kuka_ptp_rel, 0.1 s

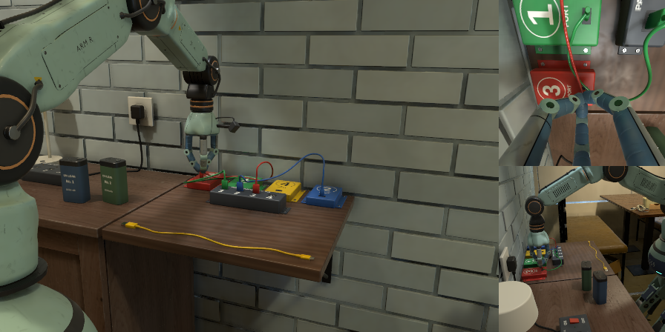R joints 4 48 60 1 62 -147, 623 -41 857, 0 0 -100, -80 60 0, 0, tips 0 -2 145, 7 4 145, -8 5 146. Torso joints 229. Base. Camera -418 -411 1159, 94 22 -26, 23 -97 1

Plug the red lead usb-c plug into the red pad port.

PTP_REL {A1 0.06, A2 -0.28, A3 0.58, A4 0.02, A5 -0.30, A6 -0.07}
GRIP(6.6)
